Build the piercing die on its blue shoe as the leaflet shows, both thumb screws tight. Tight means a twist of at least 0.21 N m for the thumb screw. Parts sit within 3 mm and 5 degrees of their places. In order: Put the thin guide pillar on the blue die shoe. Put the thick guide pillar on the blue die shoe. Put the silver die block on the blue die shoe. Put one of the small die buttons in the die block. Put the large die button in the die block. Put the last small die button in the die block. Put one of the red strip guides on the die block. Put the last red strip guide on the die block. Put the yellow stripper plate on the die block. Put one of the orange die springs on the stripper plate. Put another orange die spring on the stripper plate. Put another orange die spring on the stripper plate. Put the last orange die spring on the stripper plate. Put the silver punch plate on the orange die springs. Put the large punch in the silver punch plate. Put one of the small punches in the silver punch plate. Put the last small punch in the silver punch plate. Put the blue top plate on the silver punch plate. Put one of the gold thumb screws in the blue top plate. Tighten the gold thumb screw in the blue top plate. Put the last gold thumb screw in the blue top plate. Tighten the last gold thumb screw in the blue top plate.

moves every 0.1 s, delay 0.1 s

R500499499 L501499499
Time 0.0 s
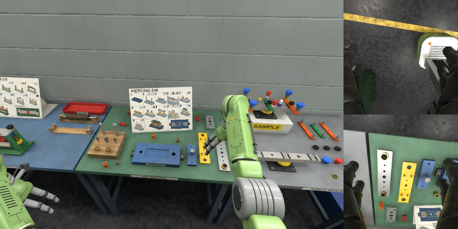C541 R555651369500600500400500495126t518426647i518574647m482574647r482426647e550604294 L375651307500600500600500505126t518574647i518426647m482426647r482574647e428613257 E497540

R500496499 L501496499
R500490499e500491501 L500489499e499491501
R501482499e500483501 L500482499e499483501
R501477499e500479501 L500478499e500479501
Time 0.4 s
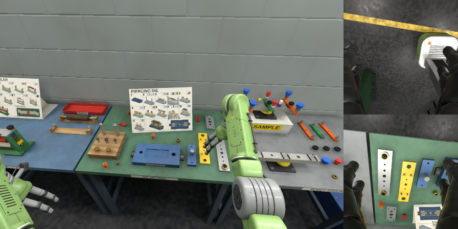C541 R555650369500600500400500495126t518426647i518574647m482574647r482426647e550603294 L375650307500600500600500505126t518574647i518426647m482426647r482574647e428612257 E497540

R501479498e500480501 L501479498e500480501
R501485498e500483500 L501484498e500484500
hold
hold
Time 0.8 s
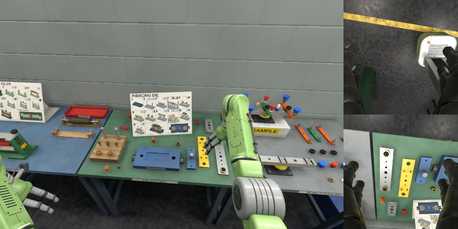C541 R555651369500600500400500495126t518426647i518574647m482574647r482426647e550604294 L375651307500600500600500505126t518574647i518426647m482426647r482574647e428613257 E497540

hold
hold
hold
R508499492500502500500t500503500i500497500m500497500r500503500 L506501505500505500500t500497500i500504500m500504500r500496500
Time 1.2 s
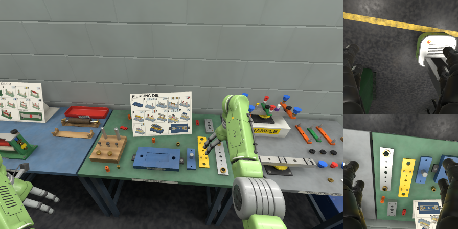C541 R555650369500600500400500495126t518426647i518574647m482574647r482426647e550604294 L375651307500600500600500505126t518574647i518426647m482426647r482574647e428612257 E497540

R517499485500505500500t500509500i500491500m500491500r500509500e503500496 L513503512500510500500t500491500i500509500m500509500r500491500e502506505
R527500477500507500500t500512500i500488500m500488500r500511500e509505483 L520505519500516500500t500488500i500512500m500512500r500488500e501504504
R535501472500509500500t500510500i500489500m500489500r500511500 L526507524501521500500t500490500i500511500m500511500r500489500
R539502468500510500500t500507500i500489500m500489500r500511500 L532509530501526500500t500493500i500511500m500511500r500489500
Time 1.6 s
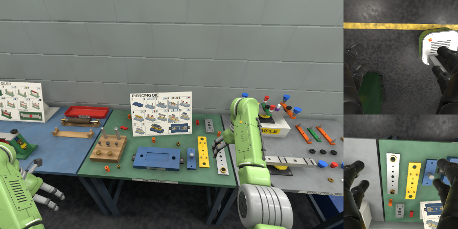C541 R566650361500600500400500505107t518438647i518561647m482561647r482438647e553606286 L383653315500600500599500483107t518562647i518439647m482439647r482561647e430614259 E497540

R541502466500510500500t500505500i500489500m500489500r500511500 L536511535500529500500t500494500i500511500m500511500r500489500
R542502465500511500500t500505500i500489500m500489500r500511500 L537512537500531500500t500495500i500511500m500511500r500489500
R543502465499511500500t500506500i500489500m500489500r500511500 L537512538501532500500t500494500i500511500m500511500r500489500
R542502465499511500500t500507500i500490500m500490500r500510500 L537511538501531500500t500493500i500511500m500511500r500489500
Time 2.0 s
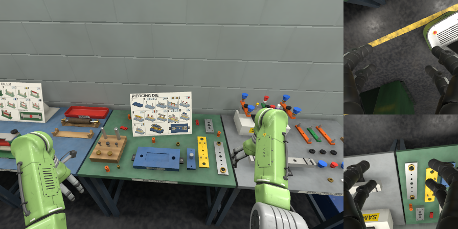C541 R583651347499600501402499520087t518445647i518548647m482548647r482452647e557608276 L398658331500600499581500441087t518554647i518452647m482452647r482548647e433616266 E497540

R542501465499511500500t500508500i500496500m500496500r500504500 L538511538501531499500t500492500i500511500m500511500r500489500
R542501465499511499500t500509500i500497500m500497500r500504500 L538512538501532499500t500491500i500512500m500512500r500488500
R542501465499512499500t500498500r500501500 L537512538501532500500t500491500i500512500m500512500r500488500e508497524
R542502465499512500500t500503500i500487499m500487499r500512499 L536511537502531500500t500491500i500512500m500512500r500488500
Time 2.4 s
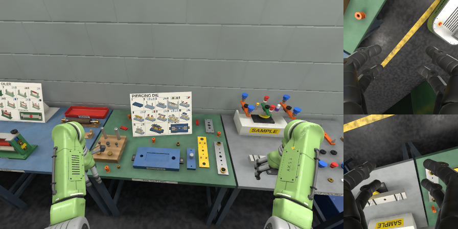C541 R601652332500600501407499537073t518454647i518543647m482543647r482457647e561609268 L414664348500600499545499411062t518543647i518466647m482466647r482534647e436616276 E497540

R541502466499511500500t500500499i500499500m500499500r500501500 L534510534502528499500t500491500i500511500m500511500r500489500
R536502469499509499500t500505500 L529509529501525499500t500488500i500506500m500506500r500494500
R531501474500508499500t500501500i500504500m500504500r500497500 L523507524501520499500t500488500i500504500m500504500r500496500
R523500480500506499500t500504500i500502500m500502500r500498500 L516505517501515500500t500498499i500505499m500505499r500495499
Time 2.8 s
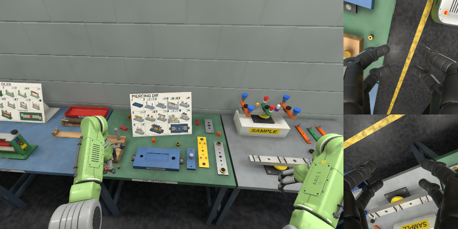C541 R616654319499600501413499549069t518456647i518540647m482540647r482460647e565610265 L427668361500600499510499400039t518530647i518475647m482475647r482525647e439614286 E497540

R515499486499504499500 L510503511501510500500t500492497i500515495m500515495r500485495
R507499492 L504501504t500495500i500500499m500500499r500500499
R501499497500501500500 L501499500t500492499i500506498m500506498r500494498
L499499499501500499500t500499501i500493502m500493502r500508502
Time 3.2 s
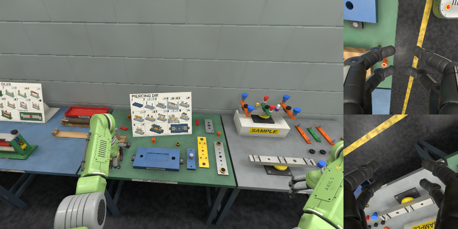C541 R621654316500600500415500553066t518459647i518541647m482541647r482459647e567610264 L430669364500600499501499400025t518523646i518482645m482482645r482518645e440614288 E497540

hold
Li500494502m500494502r500506502
hold
hold
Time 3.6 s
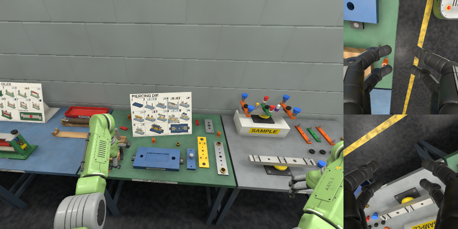C541 R621654316500600500415500553066t518459647i518541647m482541647r482459647e567610264 L430669364501600500501500400030t518523646i518477647m482477647r482523647e440614288 E497540

L499499498
R499498498 L498499498
hold
hold
hold
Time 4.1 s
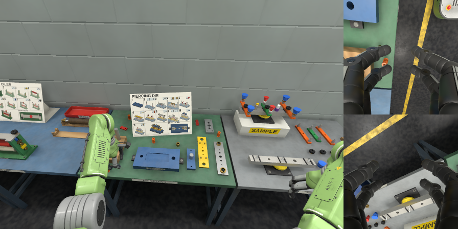C541 R621653316500600500415500553066t518459647i518541647m482541647r482459647e567610264 L429669364501600500501500400030t518523646i518477647m482477647r482524647e440614288 E497540

hold
B504500501
B510499504
B517499507
B524499510
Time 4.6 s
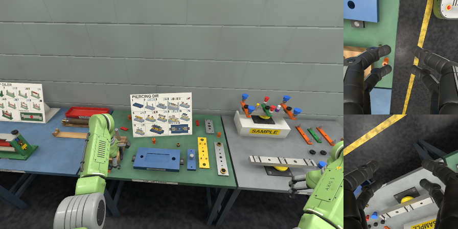C540 R621653317500600501415499553066t518459647i518541647m482541647r482459647e566610267 L429669365501600500501500400030t518523646i518477647m482477647r482524647e439614291 E497540

B531499513
B537499516
R499500501 B542498517
B547498519
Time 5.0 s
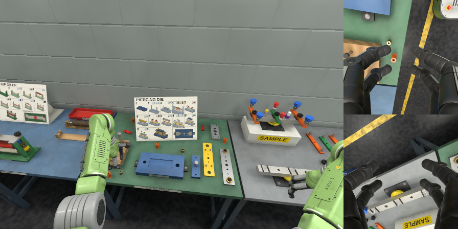C541 R620653316500600500415500553066t518459647i518541647m482541647r482459647e566610268 L429669365500600500501500400030t518523646i518477647m482477647r482524647e439614291 E497540

B551498521
B553499522
B555498522
B555498522
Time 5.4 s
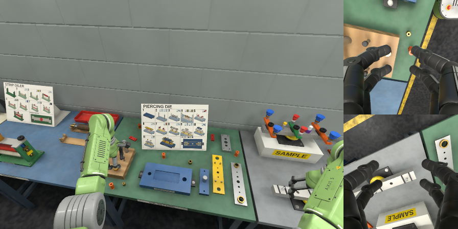C541 R620654316500600500415500553066t518459647i518541647m482541647r482459647e566610268 L429669364500600500501500400030t518523646i518477647m482477647r482524647e439614291 E497540

L499499498 B555498523
B554499523
B552498522
B549498520
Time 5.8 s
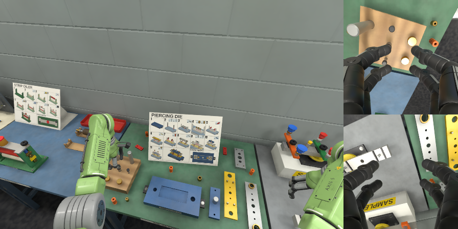C541 R620654315500600500415500553066t518459647i518541647m482541647r482459647e566610267 L429669364500600500501500400030t518523646i518477647m482477647r482524647e439614289 E497540

B546498518
B541499517
B535499515
B529499512
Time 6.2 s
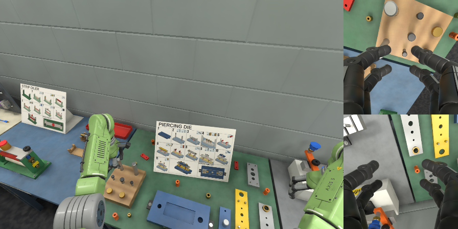C541 R621654315500600500415500553066t518459647i518541647m482541647r482459647e566610265 L429669363500600500501500400030t518523646i518477647m482477647r482524647e439614288 E497540

B523499509
B516499506
B508499504
hold
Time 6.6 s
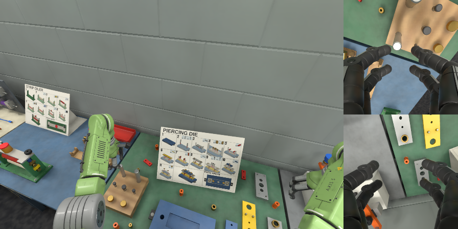C541 R621653315500600500415500553066t518459647i518541647m482541647r482459647e567610263 L430669363501600500501500400030t518523646i518477647m482477647r482524647e440614286 E497540

hold
hold
hold
hold
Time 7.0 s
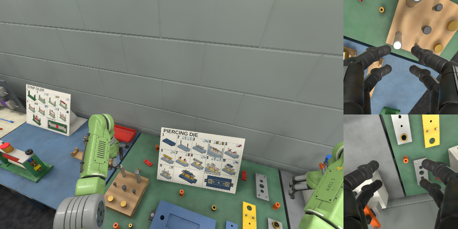C541 R621653316500600500415499553066t518459647i518541647m482541647r482459647e566610265 L429669364500600500501500400030t518523646i518477647m482477647r482524647e440614288 E497540

hold
hold
hold
hold
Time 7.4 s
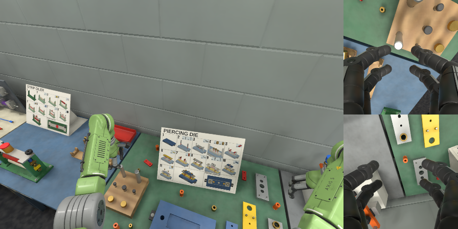C541 R621654316500600500415500553066t518459647i518541647m482541647r482459647e567610263 L430669364501600500501500400030t518523646i518477647m482477647r482524647e440614287 E497540

E499502
E493519
E482547
E470576
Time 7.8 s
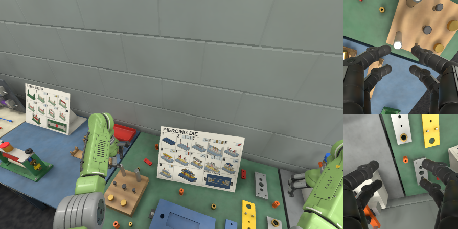C543 R619653318500600500414500552066t518459647i518541647m482541647r482459647e566609266 L428668364500600500502500400030t518523646i518477647m482477647r482524647e439613288 E496542

E464592
E466587
E477562
hold
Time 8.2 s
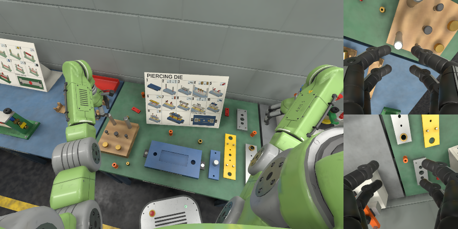C563 R605646340500600500408500539066t518459647i518541647m482541647r482459647e560603280 L409662357501600500517500401030t518523646i518477647m482477647r482524647e431607284 E488563

hold
hold
hold
hold
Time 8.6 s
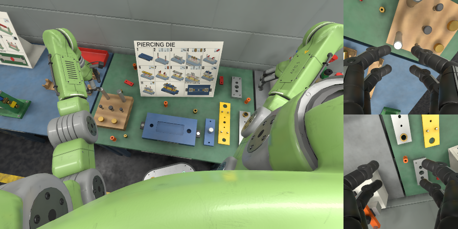C568 R603645344500600500407500536066t518459647i518541647m482541647r482459647e559602283 L406661356501600500519500402030t518523646i518477647m482477647r482524647e430606283 E487567

hold
L498501500500506500500
L497502502500513500500
L496503503500517500500
L496504503500519500500
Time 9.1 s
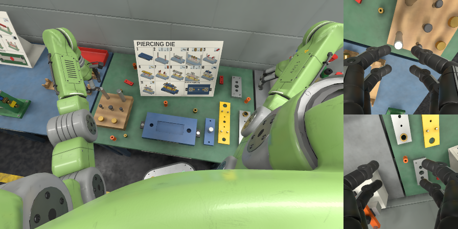C568 R602645344500600500407500536066t518459647i518541647m482541647r482459647e559602284 L405662357500600500507500400030t518523646i518477647m482477647r482524647e429605285 E487567

L496503503501516500500
L497501502501512500500
hold
L499500498500502501500
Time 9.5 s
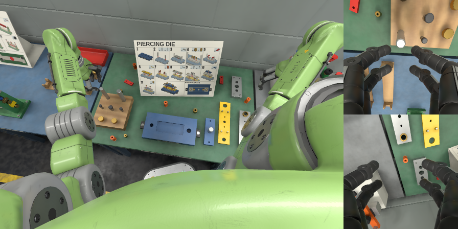C568 R603645344500600500407500536066t518459647i518541647m482541647r482459647e559602283 L404663359501600500486500401030t518523646i518477647m482477647r482524647e429605285 E487567

hold
L500499499
hold
hold
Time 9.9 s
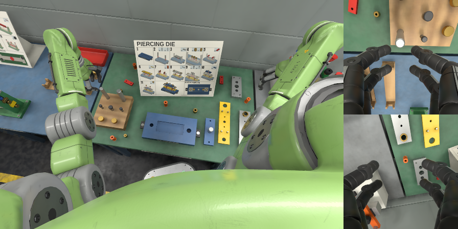C568 R603645344500600500407500536066t518459647i518541647m482541647r482459647e559602283 L404663359500600500485500401030t518523646i518477647m482477647r482524647e429605286 E487567

L500508499
L500516500
L500519500
L500517499
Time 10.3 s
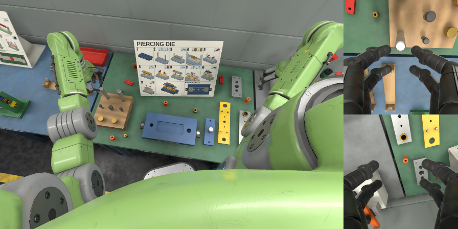C568 R603645344500600500407500536066t518459647i518541647m482541647r482459647e559602283 L404668359500600500485500401030t518523646i518477647m482477647r482524647e429607286 E487567

L500516498
L500515498t500498500i500503500m500503500r500497500
L500510499t500492500i500508500m500508500r500492500
L500505499t500489500i500511500m500511500r500488500
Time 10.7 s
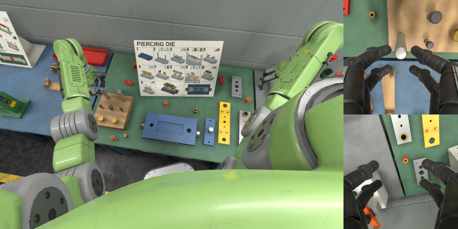C568 R603645344500600500407500536066t518459647i518541647m482541647r482459647e559602283 L404675359500600500485500401025t518520646i518480647m482480647r482521647e429610286 E487567

Lt500495498i500509497m500509497r500491497
Lt500501500i500501500m500501500r500499500
Lt500498500i500503499m500501500r500498500
Lt500488496i500515494m500513495r500486495
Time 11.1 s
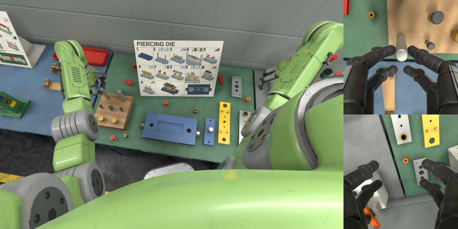C568 R603645344500600500407500536066t518459647i518541647m482541647r482459647e559602283 L404675359500600500485500401017t518517646i518484647m482486646r482514646e429610286 E487567

Lt500479491i500528487m500526487r500474487
Lt500476488i500533482m500529483r500471483
Lt500478489m500523487r500478487
Li500531483
Lt500479490i500530484m500520488r500480488
Lt500480490i500529485m500520489r500480489
Lm500519489r500481489
Lt500480491i500529486m500519490
L499497499i500528486r500481490
L499494499
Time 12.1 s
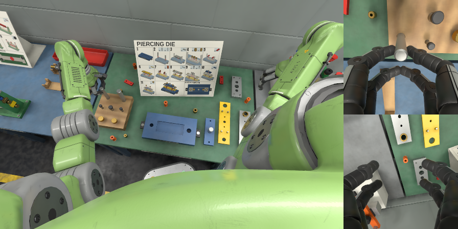C568 R603645344500600500407500536066t518459647i518541647m482541647r482459647e559602283 L404675359500600500485500401013t518514646i518485646m482495643r482505643e429610286 E487567

L500486499
L501478498t500482492i500527487m500517491r500483491
L502467497500501499500i500526487m500516491
L506462495500502499500t500483492i500525488m500516492r500484492
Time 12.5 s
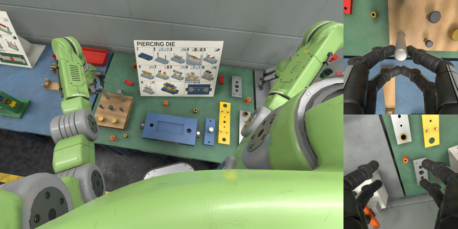C568 R603645344500600500407500536066t518459647i518541647m482541647r482459647e559602283 L404669358500600500485500401013t518514646i518485646m482495643r482505643e429607285 E487567

L514466491500504500500m500515492r500485492
L523474486499507500500
L533480480499510500500t500484492i500524489
L541484476499513500500r500486492
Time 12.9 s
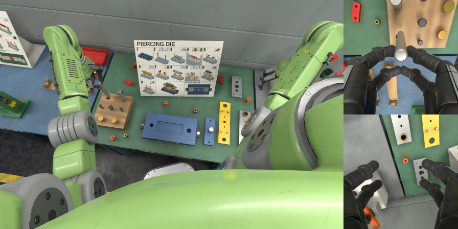C568 R603645344500600500407500536066t518459647i518541647m482541647r482459647e559602283 L411656355500600501477500403013t518514646i518485646m482495643r482505643e434605279 E487567

L545490473499515499500
L547494472499515499500
Re500501501 L547502472499515499500t500483492i500525488r500484492e517500472
L546509473499515499500e515507473
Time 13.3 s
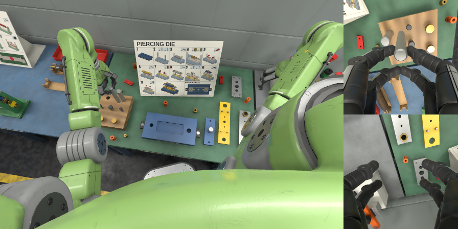C568 R602646344500600500407500536066t518459647i518541647m482541647r482459647e559602284 L430652344500600501457501410013t518514646i518485646m482495643r482505643e442606267 E487567

L544515473499514500500i500526487m500516491r500484491
L544518473499514500500
L544517473499514499500
L542518474499514499500
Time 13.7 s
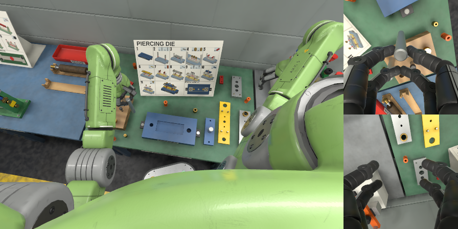C568 R602645345500600500407500536066t518459647i518541647m482541647r482459647e559602284 L450659333499600500439500421013t518514646i518485646m482495643r482505643e447611256 E487567

L537516477500512499500
L530514481500510499500
L520511486499507499500
L512508491499504499500
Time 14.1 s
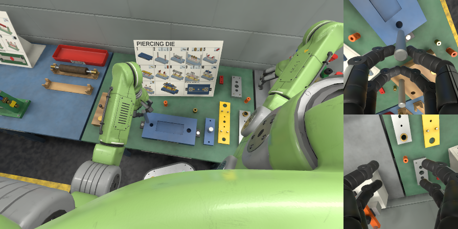C568 R602645345500600500407500536066t518459647i518541647m482541647r482459647e559602284 L465666325499600500427500432013t518514646i518485646m482495643r482505643e449615250 E487567

L505503495500502499500
L501500498
hold
hold
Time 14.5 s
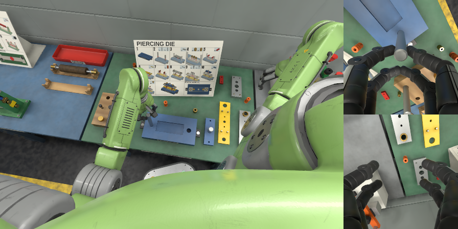C568 R602645345500600500407500536066t518459647i518541647m482541647r482459647e559602284 L467667323500600500425500434013t518514646i518485646m482495643r482505643e449616249 E487567

L499500499500500499500
L499502500
L499502500
L499502499
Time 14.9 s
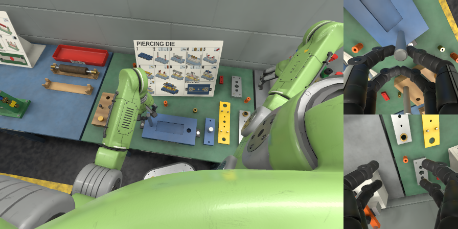C568 R602645345500600500407500536066t518459647i518541647m482541647r482459647e559602284 L467668324501600500425501434013t518514646i518485646m482495643r482505643e449616249 E487567

L499503499
L499503498
L499502498
L499502498
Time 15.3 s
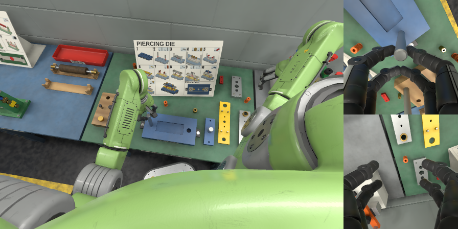C568 R602645345500600500407500536066t518459647i518541647m482541647r482459647e559602284 L467670324501600500425501434013t518514646i518485646m482495643r482505643e449617249 E487567

L499501499
hold
hold
hold
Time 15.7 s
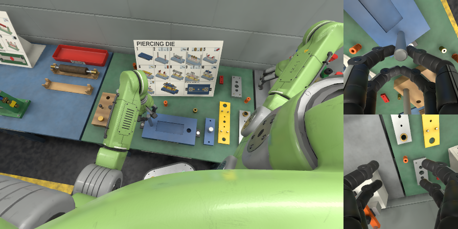C568 R602645345500600500407500536066t518459647i518541647m482541647r482459647e559602284 L467671324501600500425501434013t518514646i518485646m482495643r482505643e449617249 E487567

R500507499 L500505499
R500516499500501500500 L500510499
R501523499 L500511498
R502525499500501499500 L499509499t500487495i500520492m500512494r500488494
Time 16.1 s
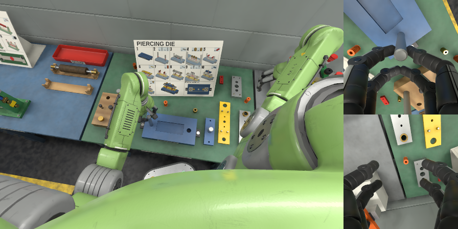C568 R603651345499600500407500537066t518459647i518541647m482541647r482459647e559606284 L467674324501600500425500434013t518514646i518485646m482495643r482505643e449619249 E487567

R501521499 L499505499t500495498i500507498m500504498r500496498
R500514499501501500500 L499501499t500501500i500499500m500499500r500501500
R500506499 Lt500501500i500499500m500499500r500501500
Lt500502500i500498500m500499500r500501500
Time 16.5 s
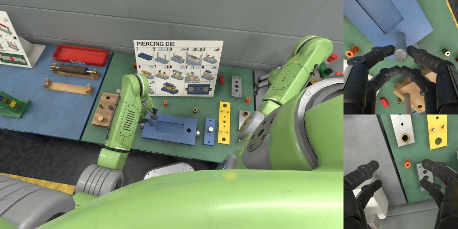C568 R603659345499600500408500538066t518459647i518541647m482541647r482459647e559610284 L467676324501600500425501434017t518516646i518483647m482493644r482507644e448619249 E487567

R499499499 Lt500502500i500498500m500498500r500502500
Lt500506500i500495500m500492501r500508501
Lt500507500i500494500m500488502r500513502
L499497499t500501500i500499500m500492502r500508502
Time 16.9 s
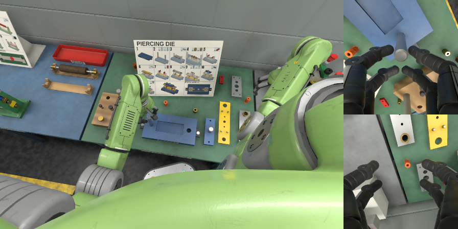C568 R603659345500600500408500538066t518459647i518541647m482541647r482459647e559610283 L467676324501600500425501434027t518522647i518479647m482486645r482514645e449619249 E487567

L498488500t500504500i500496500m500490502r500510502
L496480502500501500500t500503500m500492501r500508501
L491478507500504500500i500496500
L484480514500507500500
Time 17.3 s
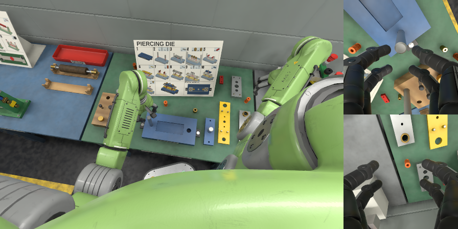C568 R603658345500600500408500538066t518459647i518541647m482541647r482459647e559610284 L465669325501600500423501436034t518525647i518475647m482476646r482524647e449617250 E487567

L475486523500510500500
L468492530500513500500m500499500e497487528
Re500499500 L463495535500514500500e495486532
L460496537500515501500
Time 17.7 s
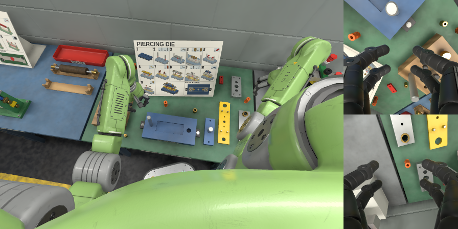C568 R603660345500600500408500538066t518459647i518541647m482541647r482459647e559611284 L452666338501600499413501450035t518525647i518474647m482475646r482525647e447612262 E487567

L460497536501516501500
L462496535501516501500
L465496532501514501500
L470497527501512500500
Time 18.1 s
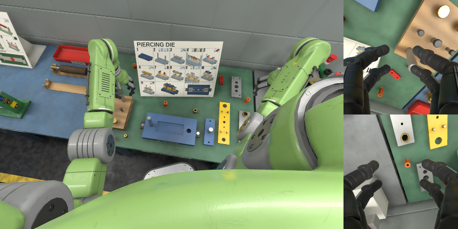C568 R603659345500600500408500538066t518459647i518541647m482541647r482459647e559611283 L436665353500600499404500471035t518525647i518474647m482475646r482525647e442607277 E487567

L478498519501509500500
L485498512501506501500
L493499506
hold
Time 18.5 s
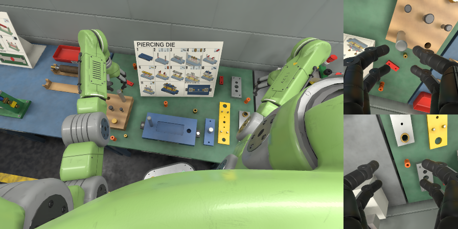C568 R603659344500600500408500538066t518459647i518541647m482541647r482459647e559611283 L430664359500600499402500480035t518525647i518474647m482475646r482525647e440605283 E487567

L500499498501500500500
hold
L499500499
L499502499
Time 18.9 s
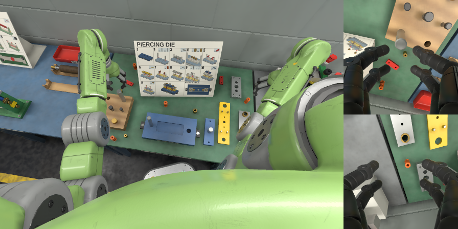C568 R603660345500600500408500538066t518459647i518541647m482541647r482459647e559611283 L430664359500600500402500480035t518525647i518474647m482475646r482525647e440605283 E487567

L499507499
L499513499
L499516499
L499516498
